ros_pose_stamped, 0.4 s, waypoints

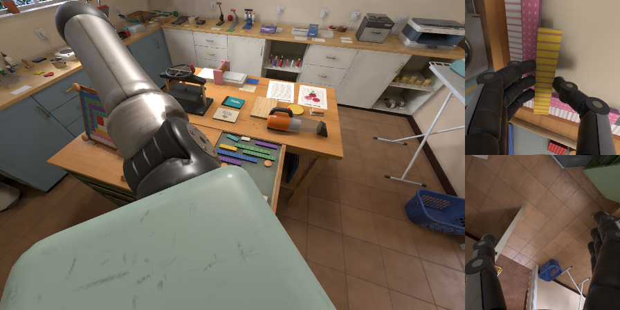R 390 -358 443, 0 0 -100, 0 100 0, 126, tips 0 -75 145, 23 74 147, 0 74 147, -23 74 147. L -42 641 67, -19 -23 -95, 62 73 -30, 21, tips 0 22 145, 23 -16 147, 0 -16 147, -23 -17 147. Base. Head 64 52. Camera 84 68 728, 27 55 -79, 90 -44 0
right_pose: {position: {x: 0.3895, y: -0.3575, z: 0.4429}, orientation: {x: 0.000, y: -1.000, z: -0.001, w: 0.001}}
right_gripper: {position: 0.1261}
right_thumb: {thumb_x: 0.0000, thumb_y: -0.0753, thumb_z: 0.1451}
right_index: {index_x: 0.0230, index_y: 0.0736, index_z: 0.1467}
right_middle: {middle_x: 0.0000, middle_y: 0.0736, middle_z: 0.1467}
right_ring: {ring_x: -0.0230, ring_y: 0.0736, ring_z: 0.1467}
left_pose: {position: {x: -0.0415, y: 0.6406, z: 0.0666}, orientation: {x: -0.341, y: -0.927, z: 0.145, w: 0.051}}
left_gripper: {position: 0.0207}
left_thumb: {thumb_x: 0.0000, thumb_y: 0.0221, thumb_z: 0.1449}
left_index: {index_x: 0.0230, index_y: -0.0163, index_z: 0.1468}
left_middle: {middle_x: 0.0000, middle_y: -0.0162, middle_z: 0.1471}
left_ring: {ring_x: -0.0230, ring_y: -0.0165, ring_z: 0.1465}
base: {forward: 0.0000, left: 0.0000, turn_left: 0.000}
head: {pan: 1.113, tilt: 0.906}

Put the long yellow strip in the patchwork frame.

right_pose: {position: {x: 0.3896, y: -0.3574, z: 0.4428}, orientation: {x: 0.000, y: -1.000, z: 0.000, w: 0.001}}
left_pose: {position: {x: -0.0544, y: 0.6466, z: 0.0651}, orientation: {x: -0.341, y: -0.927, z: 0.147, w: 0.055}}
left_gripper: {position: 0.0060}
left_thumb: {thumb_x: 0.0000, thumb_y: 0.0103, thumb_z: 0.1415}
left_index: {index_x: 0.0230, index_y: -0.0113, index_z: 0.1452}
left_middle: {middle_x: 0.0000, middle_y: -0.0090, middle_z: 0.1450}
left_ring: {ring_x: -0.0230, ring_y: -0.0115, ring_z: 0.1449}
head: {pan: 1.112, tilt: 0.906}
